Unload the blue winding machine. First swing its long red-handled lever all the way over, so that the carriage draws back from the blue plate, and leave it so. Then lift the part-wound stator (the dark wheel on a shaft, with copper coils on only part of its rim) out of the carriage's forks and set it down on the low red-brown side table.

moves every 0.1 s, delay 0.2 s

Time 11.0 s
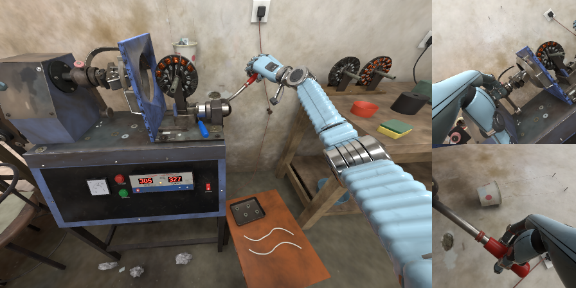C540 R549556430511568573434450556012t516572628i525599629m507601629r489608623l472608606e579562306 L406531303500594534500534406108t516477626i525345627m506345627r489344622l472344603e384570231

Rt500506499i499491497m499493497r500498499
Rt501511497i498488496m499491496r500497499
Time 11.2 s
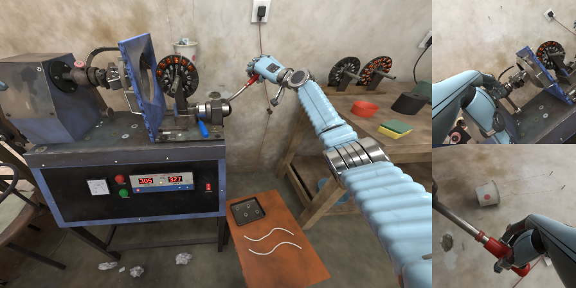C540 R550557430510568573435449556011t516573628i525600628m507601629r489608623l472609606e579563306 L406531303500594534500534406108t516477626i525345627m506345627r489344622l472344603e384570231

Rt501513496i498487495m499490496
Rt501510497i498490496m500492497r500498500l500499500 Le502503510
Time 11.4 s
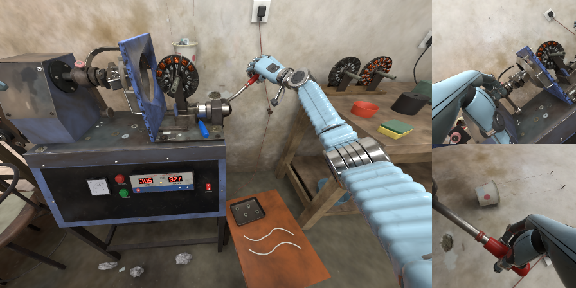C540 R550557430510568573435449556010t516573628i525599628m507601629r489608623l472609606e579563306 L406531303500594534500534406108t516477626i525345627m506345627r489344622l472344603e384570231

R505500497t500505498i498492497m500494497l500499500 Le504505518
Rt500502499i499495498m500495498r500499500l501499500 L502498499t500498500i500502500m500502500r500502500l500501501e504505519
